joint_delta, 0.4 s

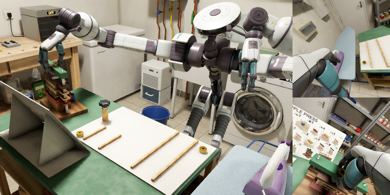R joints 142 77 -80 93 74 -83 35, 743 -608 241, 2 2 -100, 93 -36 1, 28, tips 21 34 153, 34 82 155, 9 83 154. L joints 151 65 -70 136 91 -112 86, 514 252 286, 0 0 -100, -94 -34 0, 119, tips 21 14 152, 30 -130 154, 6 -130 154. Torso joints 281. Camera 1583 394 684, -78 -44 -44, -50 87 3

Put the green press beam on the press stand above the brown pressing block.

R495503500504500505502501t500499500i500501500m500501500 L500499500500500500500500
